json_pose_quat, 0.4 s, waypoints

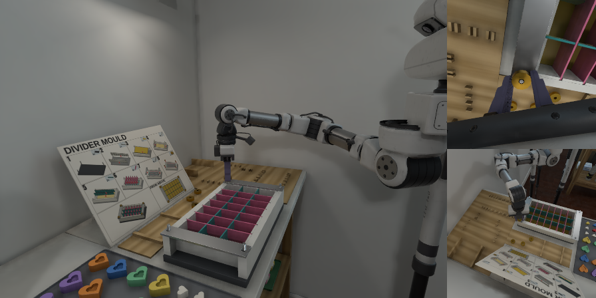R 747 -49 91, 0 0 -100, -43 90 0, 29. Base. Camera 401 710 397, 42 -88 -24, -91 -42 -3
{"arm": {"position": [0.747, -0.049, 0.091], "rotation": [0.000, 0.221, -0.975, -0.002], "gripper": 0.029}, "base": [0.000, 0.000, 0.000]}

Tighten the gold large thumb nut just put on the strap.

{"arm": {"position": [0.747, -0.048, 0.091], "rotation": [0.000, -0.049, -0.999, -0.002], "gripper": 0.023}}
